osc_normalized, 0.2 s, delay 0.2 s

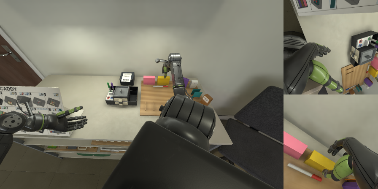R 273 -763 116, 0 0 -100, 50 -86 0, 48, tips 14 15 125, 24 78 125, 6 78 125, -10 40 66, -21 39 60. L 464 -144 183, -43 -88 -20, -28 -8 96, 96, tips 15 12 123, 21 -106 124, 4 -106 125, -13 -107 122, -28 -104 102. Base. Head -58 47. Camera 65 -71 621, 36 -58 -73, -85 -53 0

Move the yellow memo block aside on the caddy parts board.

[-0.001, -0.018, -0.074, 0.000, 0.000, 0.000, 0.01, 0.000, 0.000, 0.000, 0.000, 0.000, 0.000, 0.000, 0.000, 0.000, 0.000, 0.000, 0.000, 0.000, 0.000, 0.000, 0.000, 0.000, 0.000, 0.000, 0.000, 0.000, -1.00, 0.000, 0.000, 0.000, 0.000, 0.000, 0.000, 0.000, 0.000, 0.000, 0.000, 0.000, 0.000, 0.000, 0.000, 0.000, 0.000, 0.000, 0.000, 0.000, 0.000]
